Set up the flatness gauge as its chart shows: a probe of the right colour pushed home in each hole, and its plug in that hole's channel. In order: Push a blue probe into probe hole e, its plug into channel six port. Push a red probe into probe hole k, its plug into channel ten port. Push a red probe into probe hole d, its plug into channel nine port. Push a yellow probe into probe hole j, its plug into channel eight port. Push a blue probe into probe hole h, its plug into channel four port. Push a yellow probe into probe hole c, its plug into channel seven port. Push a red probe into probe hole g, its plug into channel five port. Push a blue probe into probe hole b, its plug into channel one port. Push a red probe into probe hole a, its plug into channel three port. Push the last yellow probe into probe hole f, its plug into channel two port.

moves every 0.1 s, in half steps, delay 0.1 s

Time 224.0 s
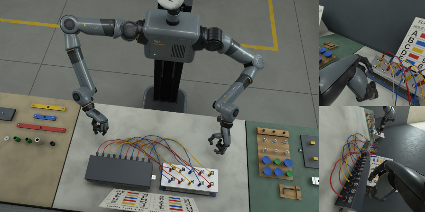C564 R429802360489569428595486471011t516527624i525565625m506544575r487540567e398728475 L580808343436570469444485581013t517474607i526433609m506456575r487460567e644774456

hold
hold
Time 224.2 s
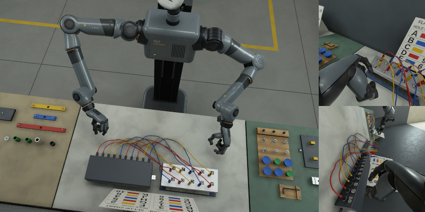C564 R429802360489569428595486471011t516527624i525565625m506544575r487540567e398728475 L580808343436570469444485581013t517474607i526433609m506456575r487460567e644774456

done
